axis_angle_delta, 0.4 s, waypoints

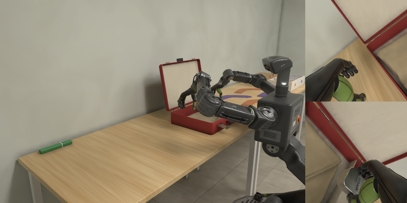R 508 -189 149, -1 -26 -97, 100 0 -1, 53, tips 15 14 124, 21 82 125, 5 82 125, -12 81 121, -28 88 110. L 476 228 184, 0 0 -100, -100 0 0, 56, tips 15 -11 124, 21 -82 125, 4 -82 125, -13 -83 121, -28 -85 109. Base. Camera -344 1463 628, 65 -71 -26, -74 -67 -2

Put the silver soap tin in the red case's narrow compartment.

right position: 0.0 0.0 0.0; rotation: -1.00 0.02 -0.03 0.1; gripper: 3.8; thumb: 0.0 2.6 -0.5; index: 0.0 -1.4 -0.2; middle: 0.0 -0.7 -0.1; ring: 0.0 -0.4 -0.1; little: 0.0 0.1 0.0
left position: 0.0 0.0 0.0; rotation: -0.99 -0.13 -0.03 0.1; gripper: 5.6; thumb: 0.0 0.1 0.0; index: 0.0 0.0 0.0; middle: 0.0 0.0 0.0; little: 0.0 0.0 0.0
base: -2.2 -5.6 -2.1
